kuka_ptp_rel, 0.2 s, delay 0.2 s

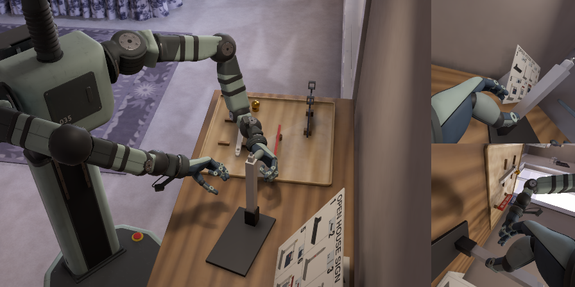R joints 100 -14 46 96 -8 35 -128, 425 234 880, 76 30 -58, -37 93 0, 49, tips 13 9 105, 20 70 105, 5 71 105, -9 34 55. L joints 64 73 46 86 -61 -15 -5, 467 346 871, 39 -92 -9, -91 -40 8, 39, tips 13 -13 105, 20 -64 106, 6 -64 106, -9 -35 51. Torso joints 738. Base. Camera 1237 -424 1918, -59 48 -65, 66 75 -5

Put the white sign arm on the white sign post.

R: PTP_REL {A1 -1.90, A2 -1.51, A3 -2.27, A4 -2.79, A5 -3.93, A6 1.01, A7 -2.81}
R: GRIP(51.8)
L: PTP_REL {A1 4.75, A2 9.94, A3 2.16, A4 6.97, A5 15.37, A6 -0.03, A7 -10.49}
L: GRIP(40.9)
L: SET_ring({ring_x 0.0, ring_y 0.4, ring_z 1.4})
